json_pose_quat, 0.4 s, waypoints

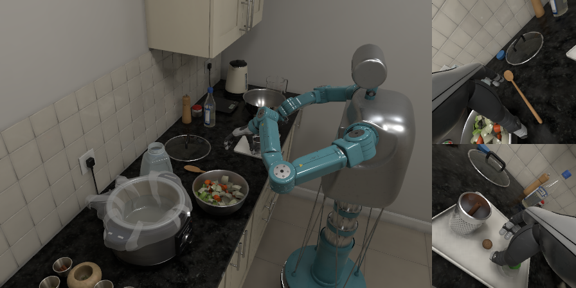R 480 -165 972, 0 0 -100, 100 0 0, 40, tips 15 19 124, 21 74 125, 4 74 125. L 505 180 1091, 0 0 -100, -100 0 0, 96, tips 15 12 123, 21 -106 124, 4 -106 125. Base. Camera 137 1398 1947, 31 -78 -55, -92 -39 3
{"right": {"position": [0.480, -0.165, 0.972], "rotation": [0.000, -0.707, -0.708, -0.001], "gripper": 0.040, "thumb": [0.015, 0.019, 0.124], "index": [0.021, 0.074, 0.125], "middle": [0.004, 0.074, 0.125]}, "left": {"position": [0.505, 0.180, 1.091], "rotation": [0.000, -0.707, 0.707, 0.000], "gripper": 0.096, "thumb": [0.015, 0.012, 0.123], "index": [0.021, -0.106, 0.124], "middle": [0.004, -0.106, 0.125]}, "base": [0.000, 0.000, 0.000]}

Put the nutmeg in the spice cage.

{"right": {"position": [0.485, -0.153, 0.929], "gripper": 0.039}}
